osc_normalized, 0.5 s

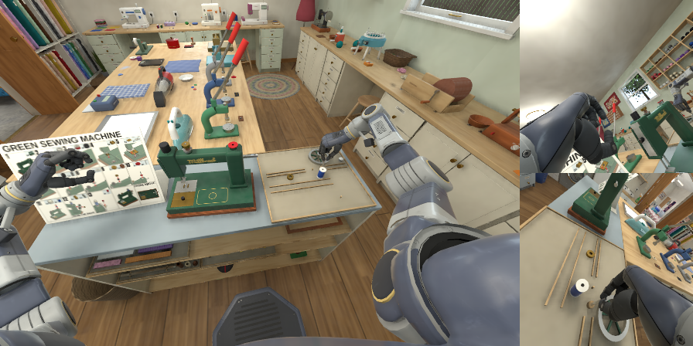R 586 -410 80, 0 0 -100, 34 94 0, 0, tips 15 39 124, 18 54 125, 7 43 69, -10 40 61, -21 39 56. L 515 363 273, 46 -79 -41, -23 34 -91, 12, tips 17 -28 106, 17 -66 108, 6 -43 74, -10 -40 66, -21 -39 59. Base. Head -11 50. Camera 110 -15 624, 63 -13 -77, -20 -98 0

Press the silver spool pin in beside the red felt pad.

[0.000, 0.000, 0.000, 0.000, 0.000, 0.000, 1.00, 0.000, 0.000, 0.000, 0.000, 0.000, 0.000, 0.000, 0.001, -0.028, 0.001, 0.006, -0.024, -0.005, 0.005, -0.016, 0.000, 0.000, 0.000, 0.000, 0.000, 0.000, 0.75, 0.000, 0.000, 0.000, 0.000, 0.000, 0.000, 0.000, 0.000, 0.000, 0.000, 0.000, 0.000, 0.000, 0.000, 0.000, 0.000, 0.000, 0.000, 0.000, 0.000]
